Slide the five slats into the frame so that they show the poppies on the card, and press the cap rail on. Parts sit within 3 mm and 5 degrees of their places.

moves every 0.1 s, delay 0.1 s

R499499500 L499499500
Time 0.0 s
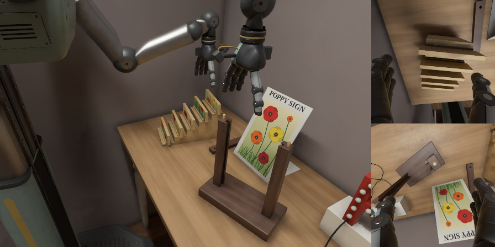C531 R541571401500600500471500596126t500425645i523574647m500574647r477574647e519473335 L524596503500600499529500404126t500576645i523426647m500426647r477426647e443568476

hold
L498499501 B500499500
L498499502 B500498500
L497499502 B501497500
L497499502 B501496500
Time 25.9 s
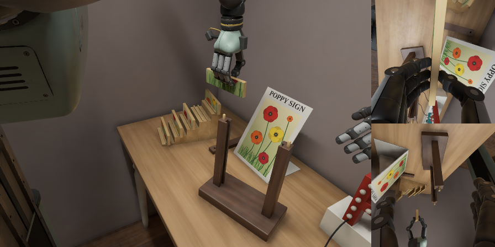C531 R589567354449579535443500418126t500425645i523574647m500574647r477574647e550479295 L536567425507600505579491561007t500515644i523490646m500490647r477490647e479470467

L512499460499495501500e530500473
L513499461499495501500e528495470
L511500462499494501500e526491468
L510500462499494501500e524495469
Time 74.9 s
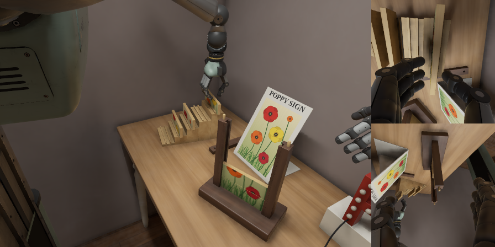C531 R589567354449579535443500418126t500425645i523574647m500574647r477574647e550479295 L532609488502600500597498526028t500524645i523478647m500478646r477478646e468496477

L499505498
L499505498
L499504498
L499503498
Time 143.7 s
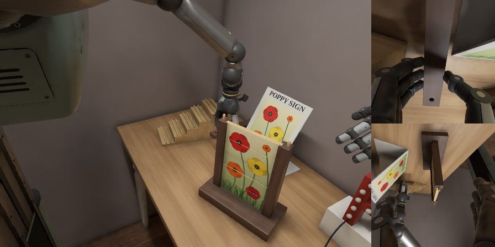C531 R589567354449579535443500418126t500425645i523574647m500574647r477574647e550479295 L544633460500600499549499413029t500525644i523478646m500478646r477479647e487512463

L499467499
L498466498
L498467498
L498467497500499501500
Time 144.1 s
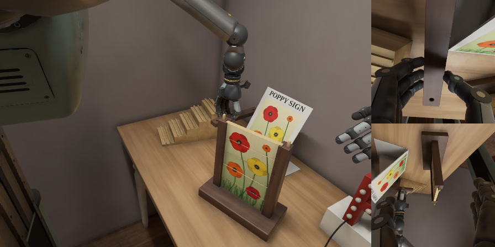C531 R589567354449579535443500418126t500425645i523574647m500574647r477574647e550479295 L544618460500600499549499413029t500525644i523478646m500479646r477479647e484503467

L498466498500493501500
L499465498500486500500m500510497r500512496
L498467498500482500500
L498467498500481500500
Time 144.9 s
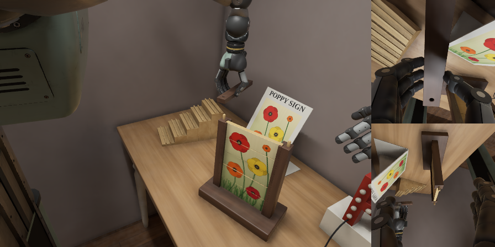C531 R589567354449579535443500418126t500425645i523574647m500574647r477574647e550479295 L544590458501600499581499441029t500525644i523478646m500478646r477479647e476490472

L501473481501482500500e508480493
L501476479501482500500e509483492
L501479475500481500500e511484490
L502482472500481500500e513488489
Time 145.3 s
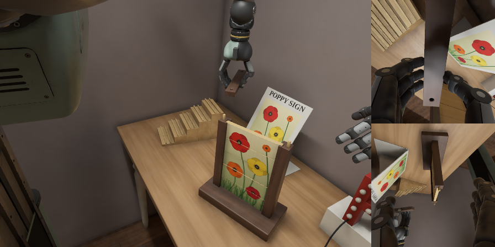C531 R589567354449579535443500418126t500425645i523574647m500574647r477574647e550479295 L545580450501600500594499466029t500525644i523478646m500478646r477479647e478483471

L503486469500481500500e515488487
L503490468500481500500e517490485
L503491468500481500500e516494486
L502491468500482500500e516493485
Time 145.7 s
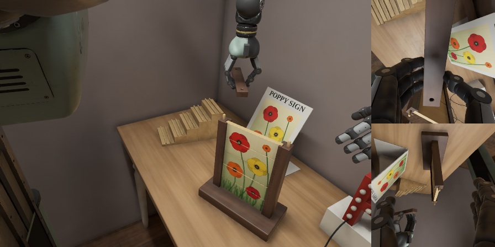C531 R589567354449579535443500418126t500425645i523574647m500574647r477574647e550479295 L546574437501600500600499495029t500525644i523478646m500479646r477479647e482477466

L502492468500482500500e516491484
L501493467500481500500e516494484
L501494467500481500500
L501495468500481500500e516497483
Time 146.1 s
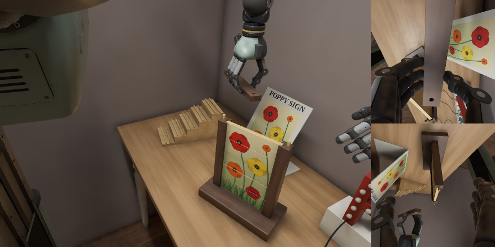C531 R589567354449579535443500418126t500425645i523574647m500574647r477574647e550479295 L548571423500600501597499524029t500525644i523478646m500478646r477479647e488474460

L503496468500481500500e517494480
L505497467500481500500e518497479
L504498467500481500500e517502481
L502498468500481500500e516502481
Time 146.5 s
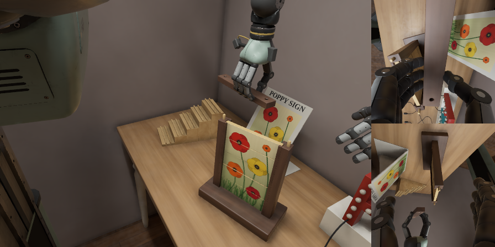C531 R589567354449579535443500418126t500425645i523574647m500574647r477574647e550479295 L550570408500600501586499551029t500525644i523478646m500478646r477479647e495472453

L502497468500482500500t500482494r500513495e515496478
L501497468500483500500e515496476
L501498471500488500500e513499479
L501499473500494500500e512501480
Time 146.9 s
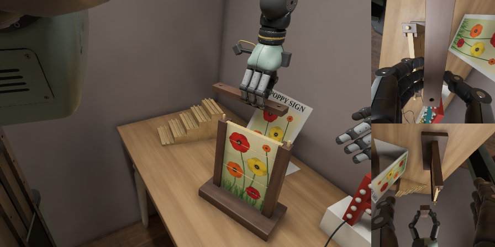C531 R589567354449579535443500418126t500425645i523574647m500574647r477574647e550479295 L551570394500600501570499571029t500525645i523478646m500479646r477479646e502471444

L501499475
L501499476
L501500477
L501502480
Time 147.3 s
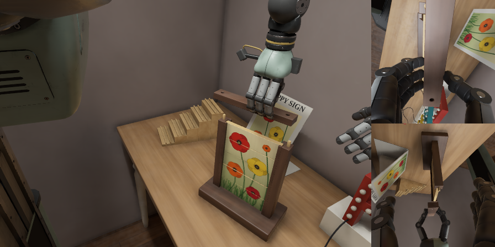C531 R589567354449579535443500418126t500425645i523574647m500574647r477574647e550479295 L552570383500600501568499573029t500525645i523478646m500479646r477479646e506471436

L500506484
L499509488
L499510494
L499509498
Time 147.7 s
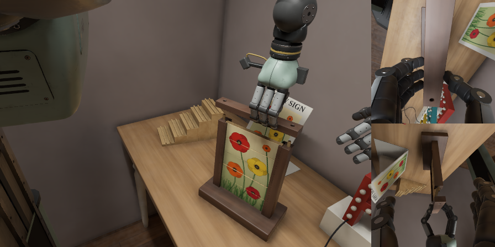C531 R589567354449579535443500418126t500425645i523574647m500574647r477574647e550479295 L553573377500600501568499573029t500525645i523478646m500479646r477479646e509474430

L498507499
L498505499
L499502500
L499500500
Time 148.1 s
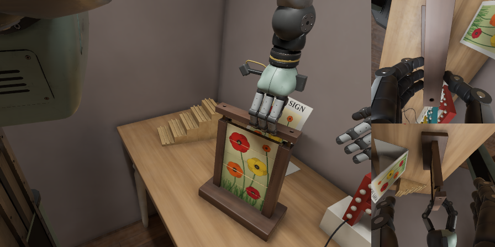C531 R589567354449579535443500418126t500425645i523574647m500574647r477574647e550479295 L553576376500600501568499573029t500525645i523478646m500479646r477479646e510476429

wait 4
L498499501
hold
hold
hold
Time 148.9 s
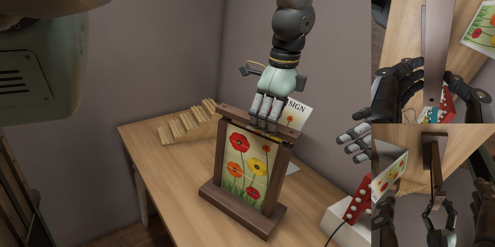C531 R589567354449579535443500418126t500425645i523574647m500574647r477574647e550479295 L553577376500600501568499573029t500525645i523478646m500479646r477479646e510476429

L498500501
hold
L499501501499500501500
L500501501
L500501501
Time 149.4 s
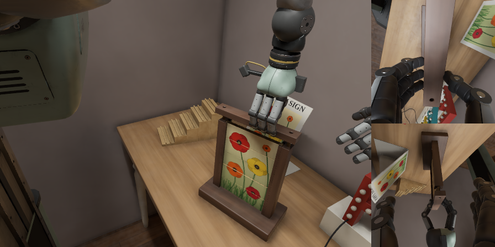C531 R589567354449579535443500418126t500425645i523574647m500574647r477574647e550479295 L553577377499600500568501573029t500525645i523478646m500479646r477479646e510477430

L499501500500500501500
hold
hold
hold
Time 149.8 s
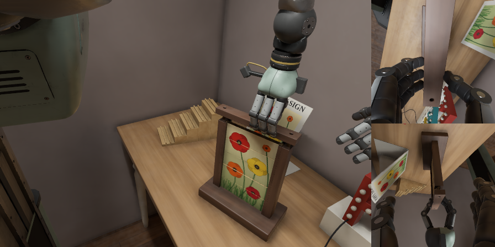C531 R589567354449579535443500418126t500425645i523574647m500574647r477574647e550479295 L553578377498600500568501573029t500525645i523478646m500479646r477479646e511477429

hold
L499500500
hold
L499501500
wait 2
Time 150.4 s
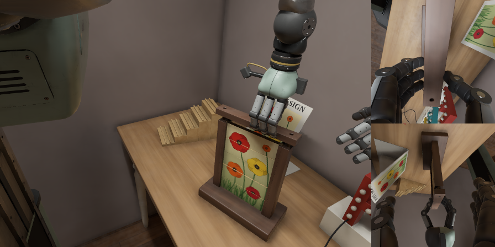C531 R589567354449579535443500418126t500425645i523574647m500574647r477574647e550479295 L553578377498600500568501573029t500525645i523478646m500479646r477479646e511478429

L498500500
hold
L498500501
L498500501
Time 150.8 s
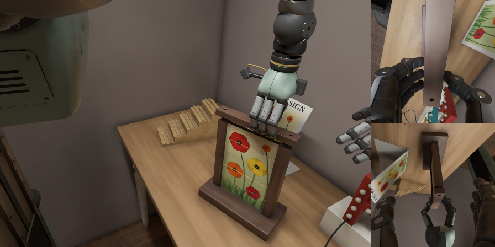C531 R589567354449579535443500418126t500425645i523574647m500574647r477574647e550479295 L553579377498600500568501573029t500525645i523478646m500479646r477479646e511478429

L498501501
L498501500
L498501500
L498501500
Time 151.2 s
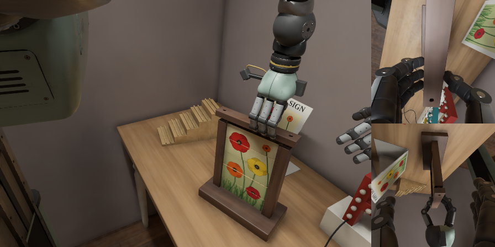C531 R589567354449579535443500418126t500425645i523574647m500574647r477574647e550479295 L553579376498600500568501573029t500525645i523478646m500479646r477479646e511478429

hold
L499500500
hold
L498500500
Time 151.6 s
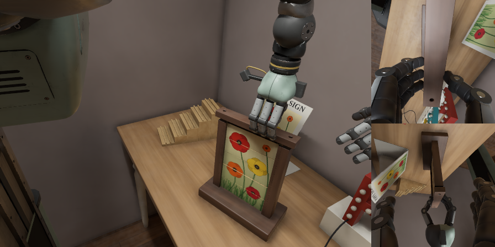C531 R589567354449579535443500418126t500425645i523574647m500574647r477574647e550479295 L553580376498600500568501573029t500525645i523478646m500479646r477479646e511479429

L498500500
L499501501
L499501501
L499501500
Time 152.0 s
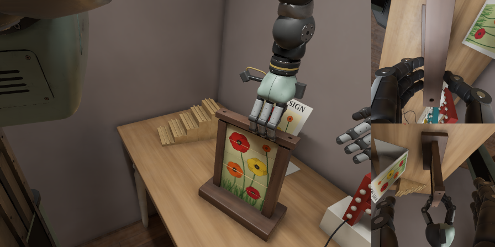C531 R589567354449579535443500418126t500425645i523574647m500574647r477574647e550479295 L553581376498600500568501573029t500525645i523478646m500479646r477479646e511479429

hold
hold
L498500501
hold
hold
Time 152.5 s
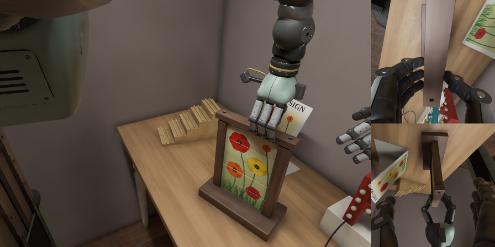C531 R589567354449579535443500418126t500425645i523574647m500574647r477574647e550479295 L553581376498600500568501573029t500525645i523478646m500479646r477479646e511479429

L498500500
hold
L498500501
L498501501
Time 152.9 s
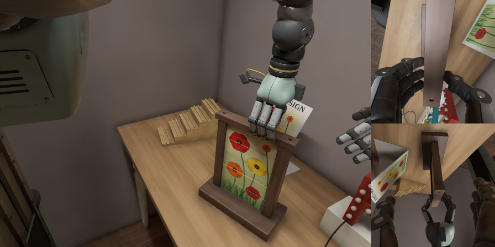C531 R589567354449579535443500418126t500425645i523574647m500574647r477574647e550479295 L553582376498600500568501573029t500525645i523478646m500479646r477479646e511480429

L498501500
L498501500
hold
hold
hold
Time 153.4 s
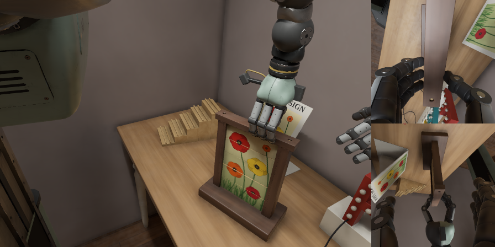C531 R589567354449579535443500418126t500425645i523574647m500574647r477574647e550479295 L553582376498600500568501573029t500525645i523478646m500479646r477479646e511480429

L498501500
hold
L498502501
hold
L498503501
L498504501
hold
L499505501
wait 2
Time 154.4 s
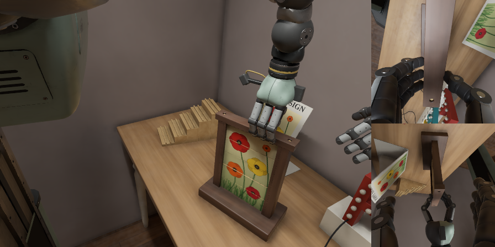C531 R589567354449579535443500418126t500425645i523574647m500574647r477574647e550479295 L553582376499600500568501573028t500525644i523478646m500479646r477479646e511480429

L499506501
hold
L499506501
hold
L499507501
hold
L499499501t500481493r500511497
hold
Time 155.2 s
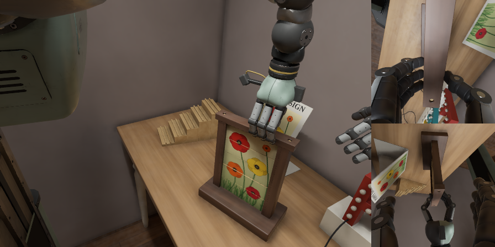C531 R589567354449579535443500418126t500425645i523574647m500574647r477574647e550480295 L553582376498600500568501573028t500525644i523479646m500479646r477479646e512481429

hold
L499500501
hold
hold
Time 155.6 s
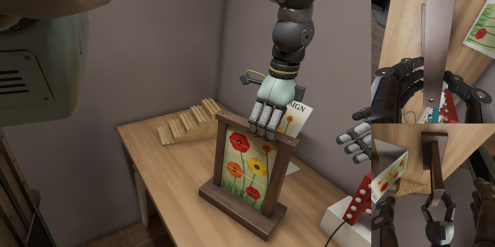C531 R589567354449579535443500418126t500425645i523574647m500574647r477574647e550479295 L553582376498600500568501573028t500525644i523478646m500479646r477479646e511480429

L499501501
L499502501t500477491i500512496m500513496r500514496
L499503501t500476490i500513496
L499504501r500515496
Lt500476490m500514496
L499505501
hold
L499506501500500500500
L499507501
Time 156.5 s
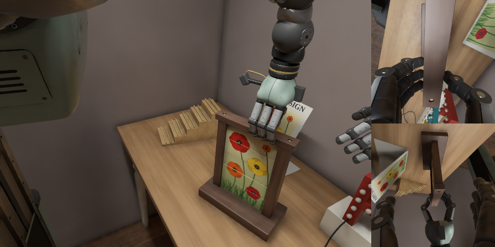C531 R589567354449579535443500418126t500425645i523574647m500574647r477574647e550479295 L553583376498600500568501573028t500524644i523478646m500479646r477479646e511481429

L499508501
L499508500
L499509500
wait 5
L499506500
L499504500
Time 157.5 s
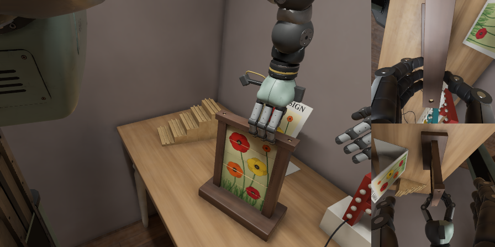C531 R589567354449579535443500418126t500425645i523574647m500574647r477574647e550480295 L553583376498600500568501573028t500524644i523478646m500478646r477479646e512481429

L498502499
L498501499
L498499499
L498498500
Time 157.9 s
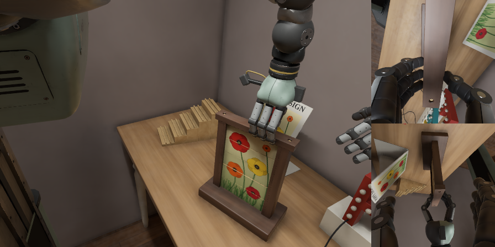C531 R589567354449579535443500418126t500425645i523574647m500574647r477574647e550479295 L553583376498600500568502573028t500524644i523478646m500478646r477479646e511481429

hold
L498497500
hold
L499497500
hold
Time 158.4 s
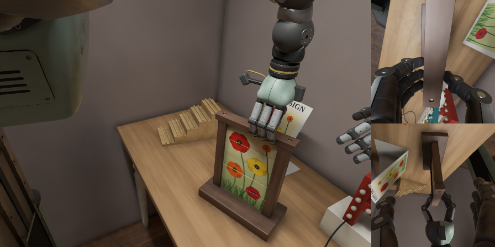C531 R590567354449579535443500418126t500425645i523574647m500574647r477574647e550479295 L553582376498600500568502573028t500524644i523478646m500478647r477479647e511481429

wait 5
L498499500t500481494i500510498m500510497r500511497
Lt500494498i500503499m500504499r500504499
Lt500501500i500499500m500499500r500499500
hold
Li500499500m500499500r500499500
Lt500500499i500499500m500499500r500499500
Lt500502500i500497500m500497500r500497500
Lt500507500i500493500m500492500r500492500
Lt500512501i500491500m500490500r500490500
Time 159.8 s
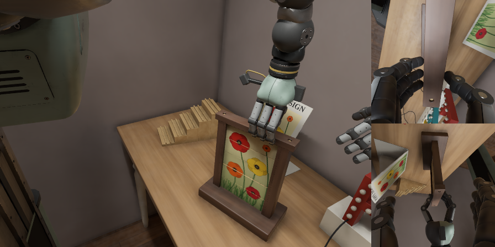C531 R589567354449579535443500418126t500425645i523574647m500574647r477574647e550479295 L553582376498600500568502573034t500527644i523476647m500476647r477476647e511480429

Lt500509501i500492500
Lt500504501
hold
hold
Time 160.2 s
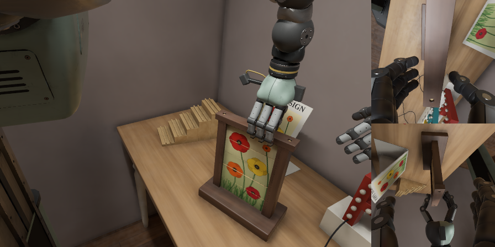C531 R589567354449579535443500418126t500425645i523574647m500574647r477574647e550479295 L553582376498600500568501573052t500536645i523467647m500467647r477467647e511480429

hold
L498496500t500503500i500496500m500497500r500496500
L498492501t500506500i500493500m500493500r500493500
L499488501t500510500i500490500m500490500r500490500
L499485500t500512500i500489500m500488500r500489500
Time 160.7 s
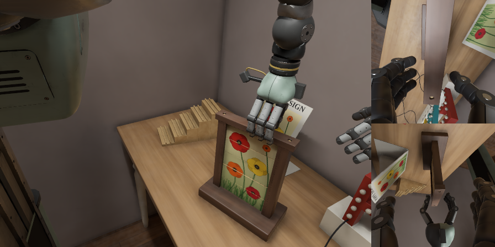C531 R589567354449579535443500418126t500425645i523574647m500574647r477574647e550479295 L553580376498600500568501573059t500539645i523462647m500462647r477462647e511480429

L498481500t500513500i500488500m500488500r500488500
L497478502t500513500i500488500m500488500r500488500
L496476508t500513500i500488500m500488500r500488500e492477505
L494476516t500514499i500488499m500488499r500488499e489473508
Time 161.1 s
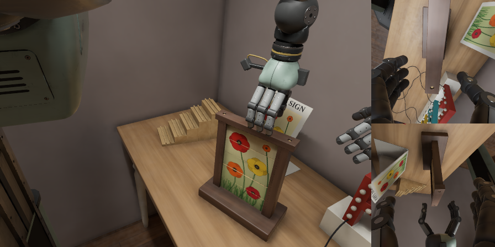C531 R589567354449579535443500418126t500425645i523574647m500574647r477574647e550479295 L553572377498600500568501573086t500552646i523448647m500448647r477448647e510475430

L491482524t500512499i500488499m500488499r500488499e487483516
L489490529t500512500i500489500m500488500r500488500e487494522
L488495532t500511500r500488500e486497524
L487497533t500509501i500494501m500491500r500490500e484498526
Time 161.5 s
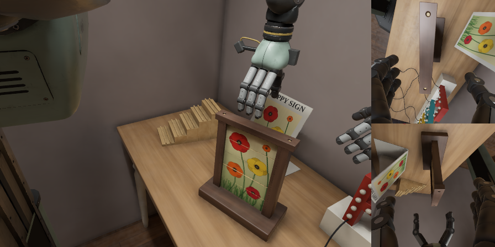C531 R589567354449579535443500418126t500425645i523574647m500574647r477574647e550479295 L549565388498600500568501573116t500566645i523434646m500433647r477433647e504467437

L487499533i500494501r500495500e484499524
L487499533t500505500i500495500r500498500e483499523
L486498532t500503499
L485498532
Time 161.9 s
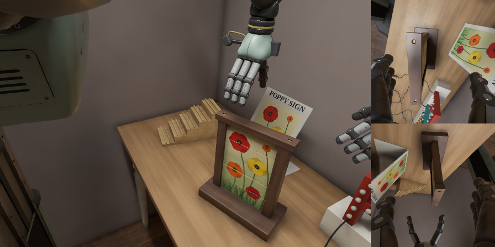C531 R589567354449579535443500418126t500425645i523574647m500574647r477574647e550479295 L545565401498600499568502573126t500574646i523427647m500426647r477426647e496466449

L486499533
L486500533i500499500
L487500533
L488499531
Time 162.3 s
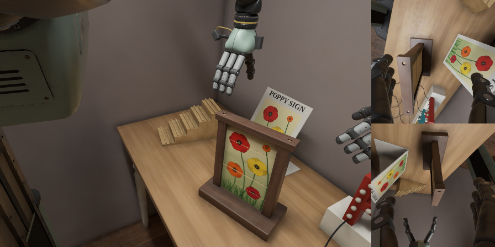C531 R589567354449579535443500418126t500425645i523574647m500574647r477574647e550479295 L538565417498600499568502573126t500575645i523426647m500426647r477426647e486466459

L487499531e480499515
L487499531
L488499529
L490499527
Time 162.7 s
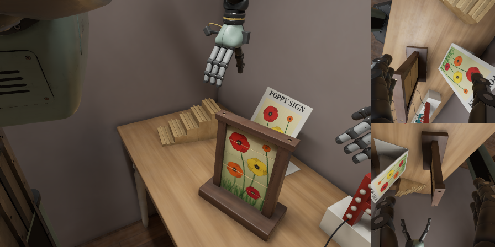C531 R589567354449579535443500418126t500425645i523574647m500574647r477574647e550479295 L533565431498600499568502573126t500576645i523426647m500426647r477426647e476466467

L490500524
L491499522
L492499517
L493499513
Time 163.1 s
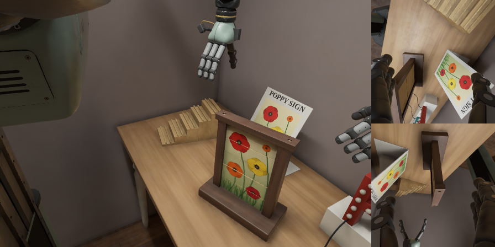C531 R589567354449579535443500418126t500425645i523574647m500574647r477574647e550479295 L529565442498600499568502573126t500576645i523426647m500426647r477426647e468468472

L495499508
L497499505
L498499502
hold
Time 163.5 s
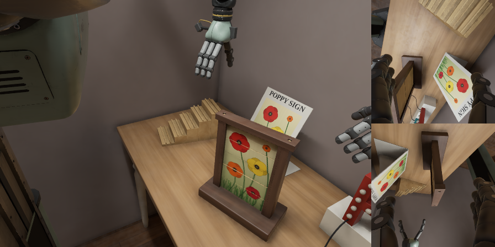C531 R589567354449579535443500418126t500425645i523574647m500574647r477574647e550479295 L528565446498600499568502573126t500576645i523426647m500426647r477426647e465469474

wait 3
L499499498
L499499497
hold
hold
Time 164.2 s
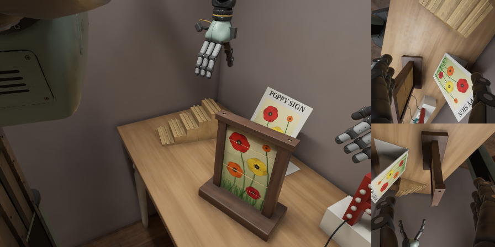C531 R589567354449579535443500418126t500425645i523574647m500574647r477574647e550479295 L528565446498600500568502573126t500576645i523426647m500426647r477426647e465469474

hold
hold
hold
hold
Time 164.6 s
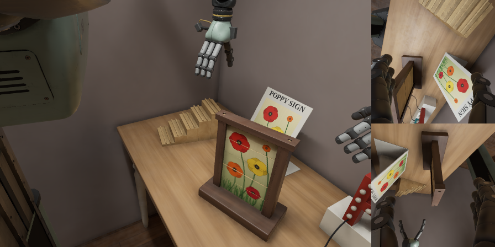C531 R589567354449579535443500418126t500425645i523574647m500574647r477574647e550479295 L528565446498600500568502573126t500576645i523426647m500426647r477426647e465469474

hold
hold
hold
hold
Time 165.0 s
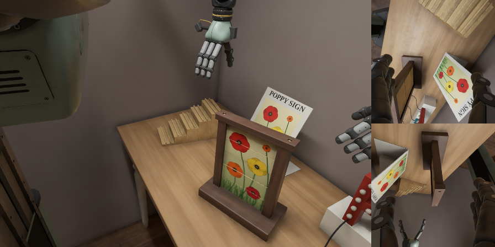C531 R589567354449579535443500418126t500425645i523574647m500574647r477574647e550479295 L528565446498600500568502573126t500576645i523426647m500426647r477426647e465469474

done
